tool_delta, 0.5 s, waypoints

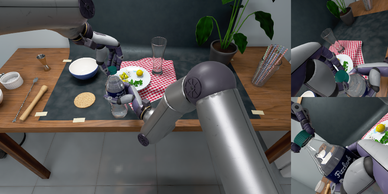R -148 498 476, -99 -1 11, 11 2 99, 40, tips 17 27 135, 26 86 137, 6 80 136, -15 83 133. L -121 386 481, 1 100 -5, -63 -3 -78, 23, tips 18 -32 137, 24 -74 138, 6 -71 138, -13 -66 134. Camera 635, 0 74 67, 100 1 0

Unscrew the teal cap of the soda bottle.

R499500501500500500485t501524494i501482497m500496499r497496499 L503497500500500436484t501475491i498518494m500512495r500500500
